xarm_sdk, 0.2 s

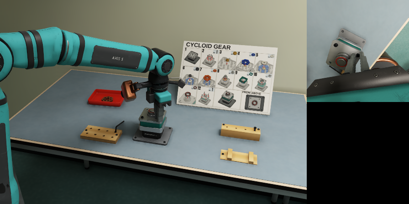R 504 -420 110, 0 0 -100, -83 -55 0, 14. Camera -499 -557 749, 86 14 -49, 15 -99 -1
arm.set_servo_cartesian([504.2, -419.6, 110.3, -179.9, 0.1, -56.3])
arm.set_gripper_position(105)

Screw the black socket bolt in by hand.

arm.set_servo_cartesian([503.6, -420.2, 111.0, -179.9, 0.1, -56.0])
arm.set_gripper_position(0)
